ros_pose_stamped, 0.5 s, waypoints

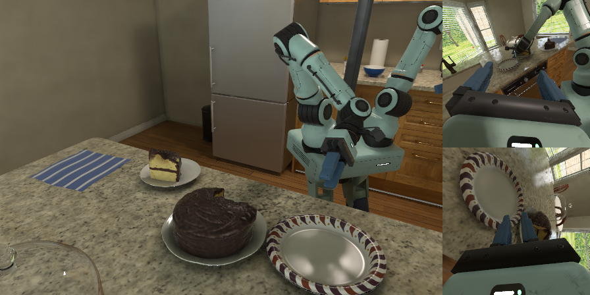R 429 -381 131, 57 -63 -52, 13 -56 82, 24. L 272 118 286, 20 -98 -7, -90 -16 -40, 94. Camera 1025 -790 532, -88 21 -42, 24 97 -2
right_pose: {position: {x: 0.4288, y: -0.3807, z: 0.1313}, orientation: {x: 0.850, y: 0.195, z: 0.238, w: 0.428}}
right_gripper: {position: 0.0239}
left_pose: {position: {x: 0.2722, y: 0.1177, z: 0.2865}, orientation: {x: 0.461, y: -0.568, z: 0.607, w: 0.312}}
left_gripper: {position: 0.0940}

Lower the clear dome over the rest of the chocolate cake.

right_pose: {position: {x: 0.4169, y: -0.3332, z: 0.0540}, orientation: {x: 0.766, y: 0.302, z: 0.230, w: 0.518}}
left_pose: {position: {x: 0.2723, y: 0.1176, z: 0.2865}, orientation: {x: 0.460, y: -0.568, z: 0.607, w: 0.312}}
